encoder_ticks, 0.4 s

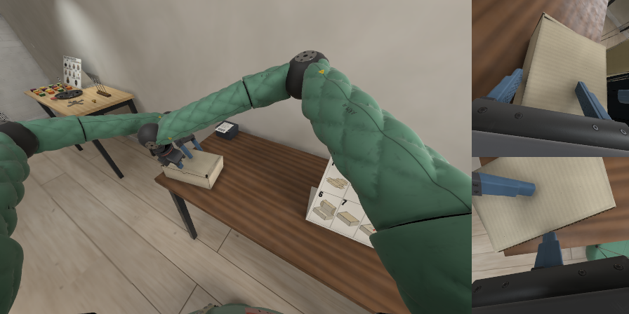R joints 102 -2 -110 99 -96 80 -50, 644 253 131, 28 -14 -95, -47 -88 0, 0. L joints 88 46 -105 86 -41 76 -75, 778 215 94, -44 -59 -67, -90 30 32, 90. Torso joints 663. Base. Head 0 41. Camera 148 6 629, 74 0 -67, 0 -100 0
3209,2026,801,3180,952,2953,1476,0,3048,2577,851,3024,1580,2918,1194,90,663,0,0,2048,2048,2518

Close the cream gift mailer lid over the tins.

3201,2035,792,3160,945,2944,1451,0,3044,2584,855,3033,1571,2900,1180,90,663,0,0,2048,2048,2518
